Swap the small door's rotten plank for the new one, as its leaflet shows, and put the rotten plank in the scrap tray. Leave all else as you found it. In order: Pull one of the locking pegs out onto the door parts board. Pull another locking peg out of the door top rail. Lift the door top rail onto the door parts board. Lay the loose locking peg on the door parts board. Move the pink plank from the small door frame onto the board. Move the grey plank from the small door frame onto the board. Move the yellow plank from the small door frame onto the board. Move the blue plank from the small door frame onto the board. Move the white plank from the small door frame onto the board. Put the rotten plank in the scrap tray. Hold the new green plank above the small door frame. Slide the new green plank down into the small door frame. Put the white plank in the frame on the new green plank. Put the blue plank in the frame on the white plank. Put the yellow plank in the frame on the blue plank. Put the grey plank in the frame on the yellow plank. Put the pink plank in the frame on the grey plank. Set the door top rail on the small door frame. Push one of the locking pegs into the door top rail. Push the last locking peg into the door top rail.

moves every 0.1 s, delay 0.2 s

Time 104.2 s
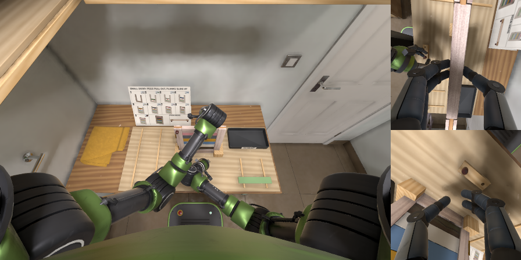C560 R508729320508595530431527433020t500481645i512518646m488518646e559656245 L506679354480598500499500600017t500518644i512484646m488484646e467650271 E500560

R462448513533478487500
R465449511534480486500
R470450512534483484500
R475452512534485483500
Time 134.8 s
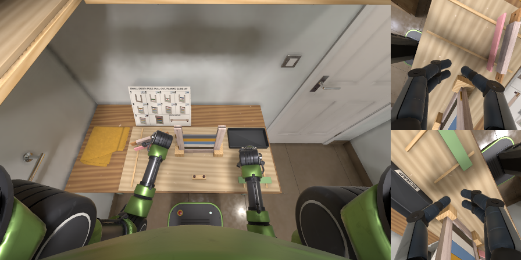C560 R566714322500600500450500413020t500481645i512518647m488518646e557652221 L455707330482598487467506594018t500518646i512483646m488483647e445656239 E500560

L575462489499513500500
L579463498499514500500
L580464502499515499500
L581464503499516499500
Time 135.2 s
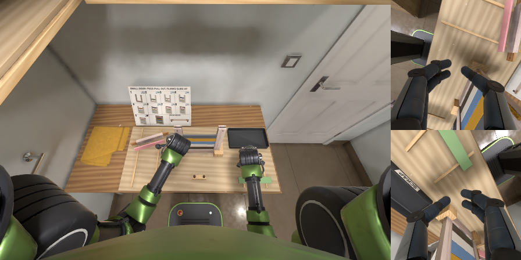C560 R566714322500600500450500413020t500481645i512518647m488518646e557652221 L475697326481598489478506597018t500518646i512483646m488483647e445656243 E500560

L575467510500515499500
L565470522500513499500
L549477538500510499500
L531485554
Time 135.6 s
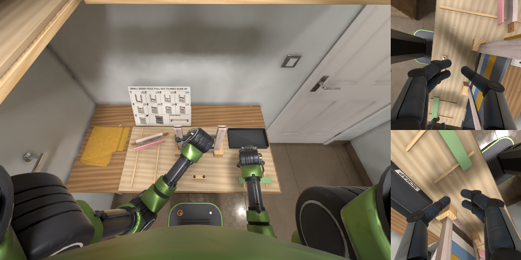C560 R566714322500600500450500413020t500481645i512518647m488518646e557652221 L498687330479598492493507600018t500518646i512483646m488483647e455655255 E500560

L516494560
L507504556500501500500
L502511542
L501517525
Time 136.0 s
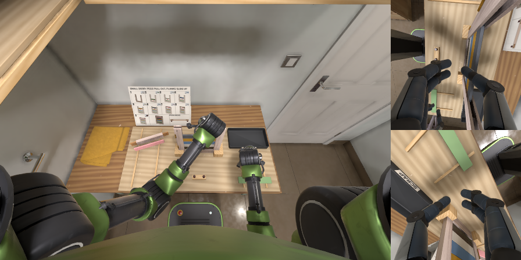C560 R566714322500600500450500413020t500481645i512518647m488518646e556652220 L505684346479598492499507600018t500518646i512483646m488483647e465651268 E500560

L500515511
L500511503
hold
hold
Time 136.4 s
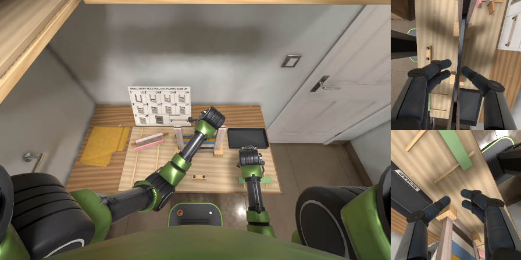C560 R566714322500600500450500413020t500481645i512518647m488518646e557652220 L506688353479597493499507600018t500518646i512483646m488483647e467650272 E500560

hold
hold
hold
L499502499
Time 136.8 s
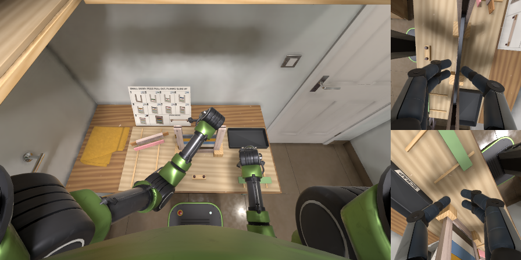C560 R566714322500600500450500413020t500481645i512518647m488518646e557652220 L506689353479598493499507600018t500518646i512483646m488483647e467650272 E500560

L500506499
L500515500
L500521502
L499522503
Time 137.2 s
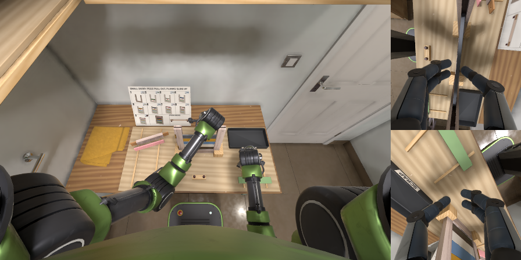C560 R566714322500600500450500413020t500481645i512518647m488518646e557652220 L506691353479598493499507600018t500518646i512483646m488483647e466650272 E500560

L498517503500500499500t500496500i500504500m500504500
L498511502t500495500i500505500m500505500
Lt500495500m500505500
Lt500499500i500501500m500501500
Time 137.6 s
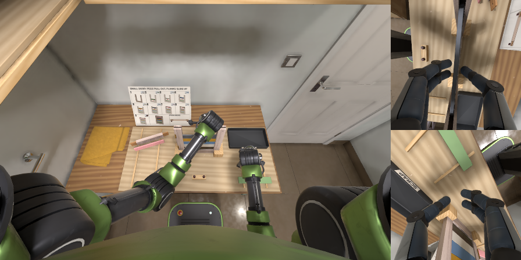C560 R566714322500600500450500413020t500481645i512518647m488518646e557652220 L506697354479598493499507600012t500515646i512486647m488486647e466650271 E500560

Lt500493497i500505498m500505498
Lt500498500i500502500m500502500
Lt500494497i500505498m500505498
Lt500487494i500510496m500510496
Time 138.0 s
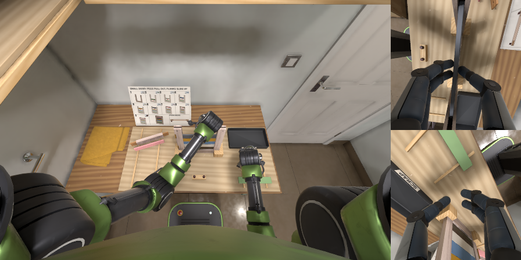C560 R566714322500600500450500413020t500481645i512518647m488518646e557652220 L506697354480598493499507600006t500511645i512489646m488489646e466650272 E500560

Lt500483491i500514494m500514494
Lt500485493m500513495
hold
L500492499
L500483499i500512495m500512495
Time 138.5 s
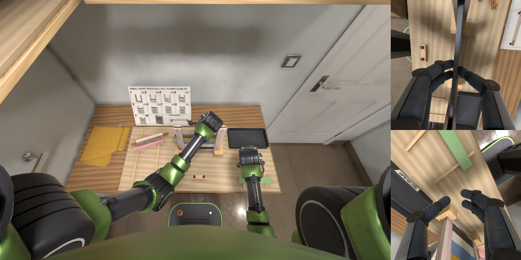C560 R566714322500600500450500413020t500481645i512518647m488518646e557652220 L506697354480598493499507600002t500510644i512490646m488490646e466650271 E500560

L500467498t500486494
L500452498t500487494
L500439497m500511495
L500431497
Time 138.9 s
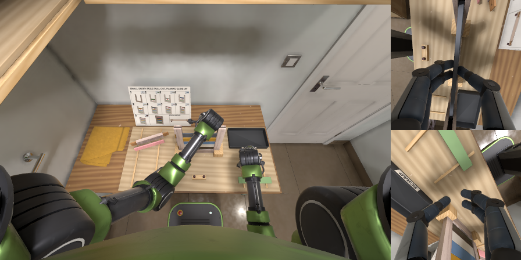C560 R566714322500600500450500413020t500481645i512518647m488518646e557652220 L506688354480598493499507600003t500510644i512490646m488490646e467650272 E500560

L500427498
L499427499t500488494i500511495
L492435500500498500500
L481448500500496501500
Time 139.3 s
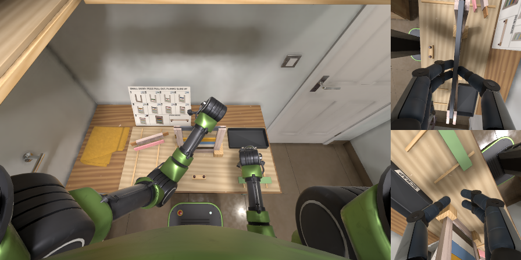C560 R566714322500600500450500413020t500481645i512518647m488518646e557652220 L506669354480598493499507600003t500510644i512490646m488490646e470647276 E500560

L458466498500493501500
L437481496500490500500
L419493495499487500500
L411498496499485500500t500487494i500512495m500512495
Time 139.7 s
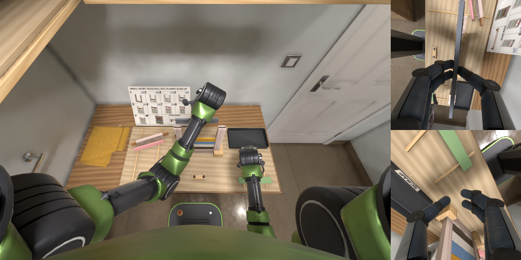C560 R566714322500600500450500413020t500481645i512518647m488518646e556652220 L497656354480598492493506600003t500510644i512490646m488490646e469646279 E500560

L408501497499484501500
L409502497500484501500
L410504495500484501500
L412507492500485501500
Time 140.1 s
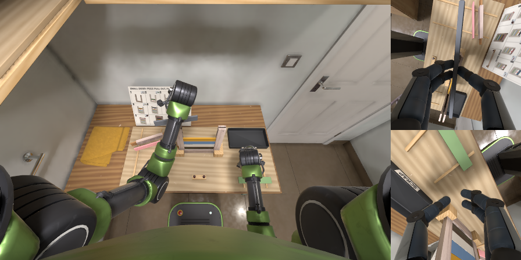C560 R566714322500600500450500413020t500481645i512518647m488518646e557652220 L467656353482598488475507597002t500510644i512490646m488490646e459650276 E500560

L416517492500486501500
L422530493500488501500
L437550495
L452567496500495501500
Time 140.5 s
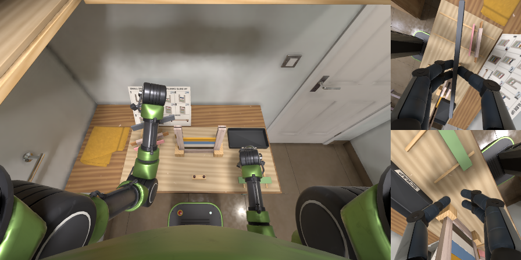C560 R566714322500600500450500413020t500481645i512518647m488518646e557652220 L444660351484598486463507593002t500510644i512490646m488490646e450652271 E500560

L467579497
L477586498501501500500
L481591498501502500500
L482594498501503500500
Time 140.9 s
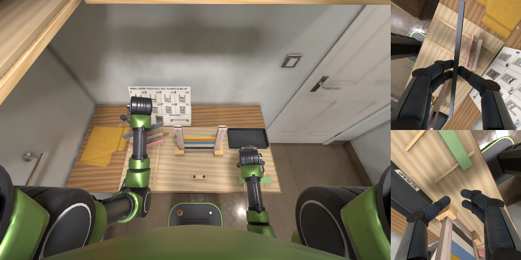C560 R566714322500600500450500413020t500481645i512518647m488518646e557652220 L431681350484598484459508591002t500510644i512490646m488490646e447655261 E500560

L482593498501503500500
L485591498501503500500
L487590498501503500500
L489589498501503500500
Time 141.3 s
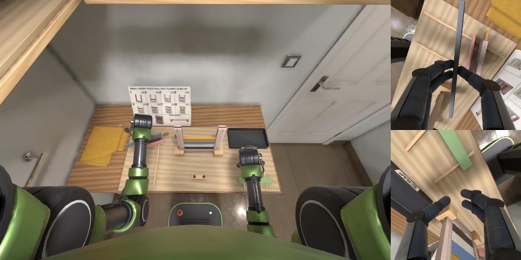C560 R566714322500600500450500413020t500481645i512518647m488518646e557652221 L425712350484598485461508592002t500510644i512490646m488490646e446655256 E500560

L489582498501503500500
L489570499
L493555500501502500500
L496541500
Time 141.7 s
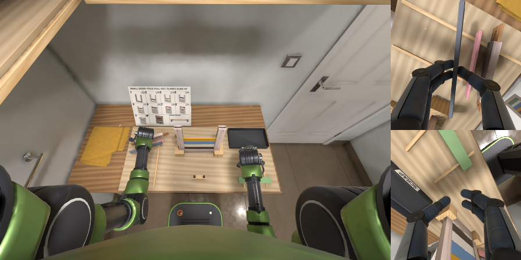C560 R566714322500600500450500413020t500481645i512518647m488518646e557652220 L421735349484598485463508593002t500510644i512490646m488490646e445655259 E500560

L499530500
L500522499501501500500
L500513499
hold
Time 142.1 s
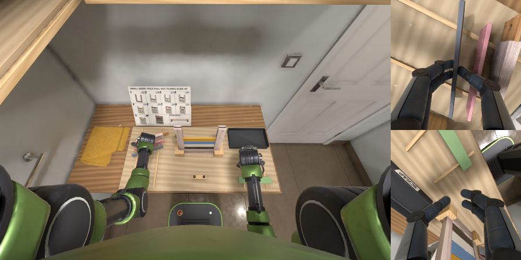C560 R566714322500600500450500413020t500481645i512518647m488518646e557652220 L420747350483598486465508593002t500510644i512490646m488490646e445654263 E500560

L500502499
hold
hold
Lt500488495m500512494
Lt500491496i500509496m500509496
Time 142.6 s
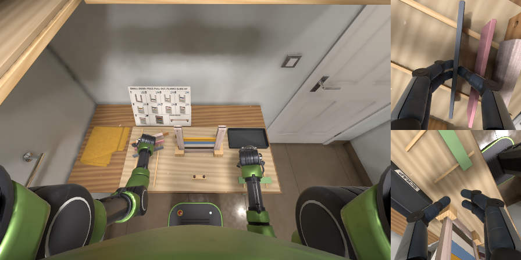C560 R566714322500600500450500413020t500481645i512518647m488518646e557652220 L420748350483598486465507593002t500510644i512490646m488490646e444654264 E500560

Lt500497499i500503499m500503499
Lt500501500i500499500m500499500
Lt500502500i500498500m500498500
L500499499t500503500i500497500m500497500
Li500497500m500497500
Lt500502500
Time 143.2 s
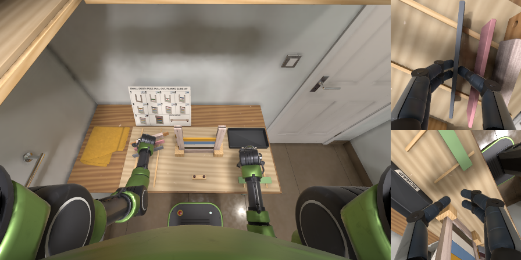C560 R566714322500600500450500413020t500481645i512518647m488518646e557652220 L420748350483598486465507593010t500514644i512486646m488487646e444654264 E500560

Lt500502500i500497500m500497500
Lt500503501
Lt500503501m500498500
L500498500i500499501m500498501
L500493500
L500484500
L500468499
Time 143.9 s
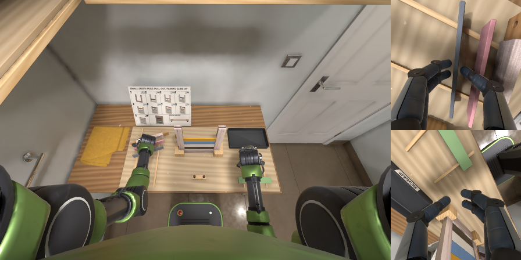C560 R566714322500600500450500413020t500481645i512518647m488518646e557652220 L420747350483598486465507593017t500517645i512483647m488483647e445654263 E500560

L501454497
L509446491
L521445484
L538449472
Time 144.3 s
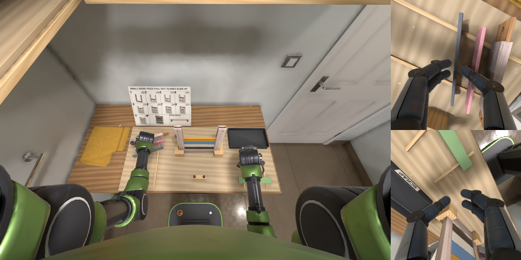C560 R566714322500600500450500413020t500481645i512518647m488518646e557652220 L421734349483598487465507593017t500517645i512483647m488483647e445655258 E500560

L554454463
L564458454
L570460452
L575463454500501500500
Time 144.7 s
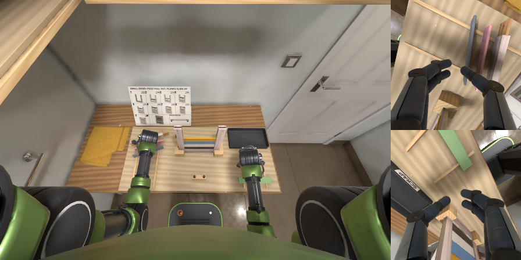C560 R566714322500600500450500413020t500481645i512518647m488518646e557652220 L434721341483598487465507594017t500517645i512484647m488483647e447656245 E500560

L578466460500503500500
L580468471499507500500
L581468482499510500500
L583469492499513500500
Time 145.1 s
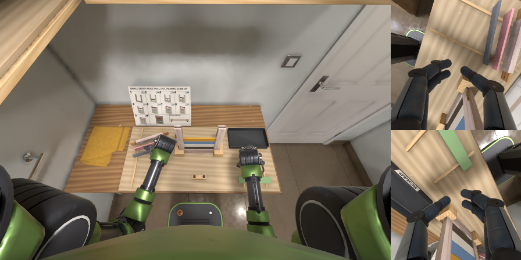C560 R566714322500600500450500413020t500481645i512518647m488518646e557652221 L457710329482598488468506595017t500517645i512484647m488483647e444656238 E500560

L585470499499515499500
L586471503499516499500
L584471507499516499500
L575474517500515499500
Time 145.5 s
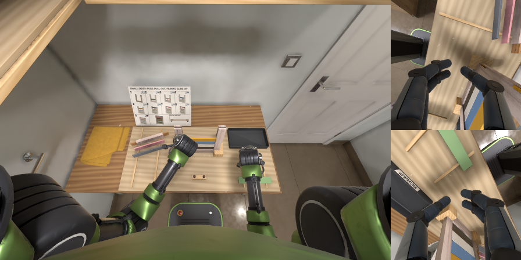C560 R566714322500600500450500413020t500481645i512518647m488518646e557652221 L486700328480597490484506599017t500517645i512484647m488483647e447656246 E500560

L563478529500513499500
L544485546500509499500
L527492559
L512500559
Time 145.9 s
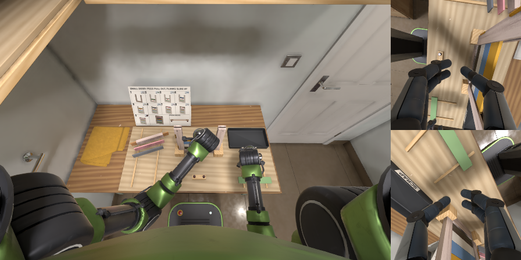C560 R566714322500600500450500413020t500481645i512518647m488518646e556652221 L504694338479597493497507600017t500517645i512484647m488483647e458654259 E500560

L503507550
L500513532
L499516517
L499513507
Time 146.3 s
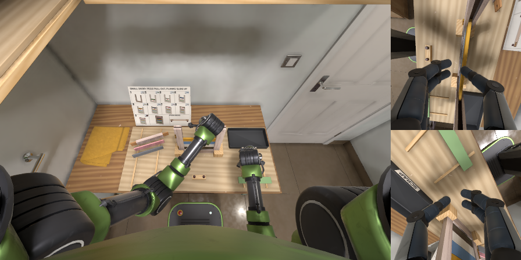C560 R566714321500600500450500413020t500481645i512518647m488518646e556652220 L506696352479597492498507600017t500517645i512484647m488483647e466650270 E500560

hold
hold
hold
hold
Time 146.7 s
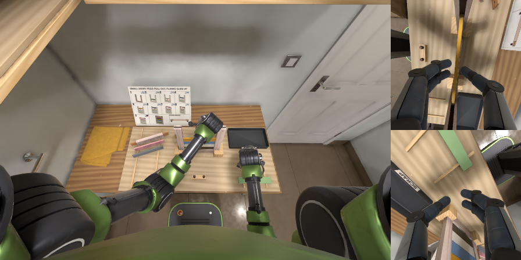C560 R566714322500600500450500413020t500481645i512518647m488518646e557652220 L506699354479598493498507600017t500517645i512484647m488483647e466650271 E500560

hold
L499507498
L499515498500501500500
L500521498
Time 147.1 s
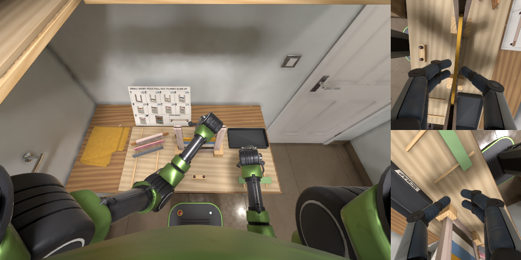C560 R566714322500600500450500413020t500481645i512518647m488518646e557652220 L506700354479598493498507600017t500517645i512484647m488483647e466650271 E500560

L500522499t500497501i500505500m500505500
L500516499t500496501m500506500
L500510499t500495500i500506500m500506500
Lt500497499i500503499m500503499
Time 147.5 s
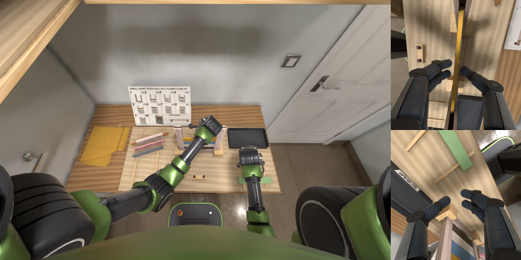C560 R566714322500600500450500413020t500481645i512518647m488518646e557652220 L506706354479598493499507600012t500515646i512487647m488486647e466650271 E500560

Lt500490496i500508497m500508497
Lt500497499i500502499m500502499
L499499499t500495498i500505498m500504498
L500493499t500491496i500508497m500507497
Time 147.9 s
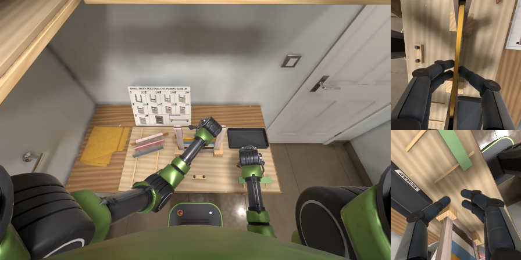C560 R566714322500600500450500413020t500481645i512518647m488518646e557652220 L506707354479598493499507600005t500512645i512490646m488490646e466650271 E500560

L500484499t500490496i500509497m500508497
L500468498t500490496m500508497
L500452497t500489496m500508497
L499438498t500490496
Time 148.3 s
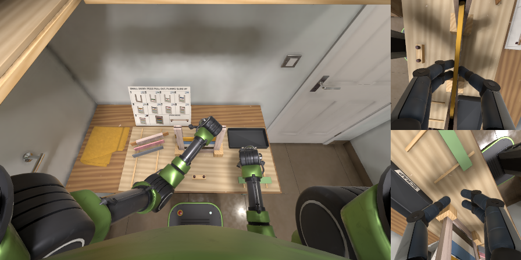C560 R566714322500600500450500413020t500481645i512518647m488518646e557652220 L506702354479598493499507600003t500511645i512490646m488491646e466650271 E500560

L499429499
L498425501t500492497i500508497m500507498
L498423502i500507497
L497425501t500493497m500506498
